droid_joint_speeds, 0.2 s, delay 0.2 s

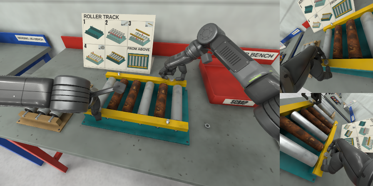R joints 93 10 -64 44 98 -82 -58, 638 -18 69, 0 0 -100, 1 100 0, 17, tips 17 25 107, 17 70 107, 6 43 71, -10 41 62, -21 40 56. L joints 116 58 -103 139 61 -96 108, 417 238 68, 0 0 -100, -87 -48 0, 18, tips 17 -24 107, 17 -70 108, 7 -44 70, -10 -40 62, -22 -40 56. Torso joints 179. Base. Camera 165 19 453, 68 16 -71, 20 -98 -3

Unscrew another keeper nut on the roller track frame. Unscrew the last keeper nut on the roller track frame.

[-0.03, 0.44, -0.30, 1.11, -0.94, 0.66, 2.43, 0.82, 0.000, 0.000, 0.000, 0.000, 0.000, 0.000, 0.000, 0.000, 0.000, 0.000, -0.004, 0.010, 0.003, -0.004, 0.006, -0.07, 0.65, 0.07, -0.11, 0.19, 1.24, -2.09, 0.81, 0.000, 0.000, 0.000, 0.000, 0.000, 0.000, 0.000, 0.000, 0.000, 0.001, 0.002, 0.006, 0.000, 0.000, 0.000, -0.001, 0.000, 0.000, 0.00]
